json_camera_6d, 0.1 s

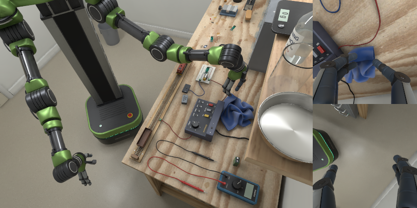R -357 344 1055, 11 55 83, 8 83 -56, 126, tips 0 -75 146, 12 74 147, -12 74 147. L 374 -65 975, 8 69 72, 87 -40 28, 36, tips 0 27 146, 12 -26 146, -12 -26 146. Camera 1741, -11 -55 -83
{"right": {"position": [-0.357, 0.344, 1.055], "rotation": [0.991, -0.125, -0.049, 0.077, 0.827, -0.557], "gripper": 0.126, "thumb": [0.000, -0.075, 0.146], "index": [0.012, 0.074, 0.147], "middle": [-0.012, 0.074, 0.147]}, "left": {"position": [0.374, -0.065, 0.975], "rotation": [-0.479, -0.604, 0.637, 0.874, -0.398, 0.280], "gripper": 0.036, "thumb": [0.000, 0.027, 0.146], "index": [0.012, -0.026, 0.146], "middle": [-0.012, -0.026, 0.146]}}

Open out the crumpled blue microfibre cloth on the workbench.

{"right": {"position": [-0.357, 0.344, 1.055], "rotation": [0.991, -0.125, -0.049, 0.076, 0.827, -0.557], "gripper": 0.126, "thumb": [0.000, -0.075, 0.146], "index": [0.012, 0.074, 0.147], "middle": [-0.012, 0.074, 0.147]}, "left": {"position": [0.396, -0.042, 0.994], "rotation": [-0.486, -0.602, 0.634, 0.869, -0.408, 0.278], "gripper": 0.036, "thumb": [0.000, 0.027, 0.146], "index": [0.012, -0.026, 0.146], "middle": [-0.012, -0.026, 0.146]}}
